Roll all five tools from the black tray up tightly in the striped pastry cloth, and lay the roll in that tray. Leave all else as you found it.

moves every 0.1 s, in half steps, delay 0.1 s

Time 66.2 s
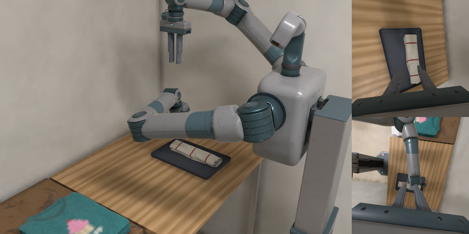C526 R499613615499600500420500560025e570566657 L512716644525591531558460571049e470654541

hold
hold
hold
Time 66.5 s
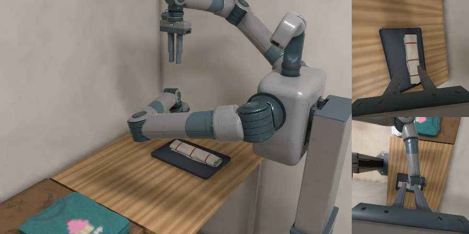C526 R499613615499600500420500560025e570566657 L512716644525591531558460571049e470654541

done
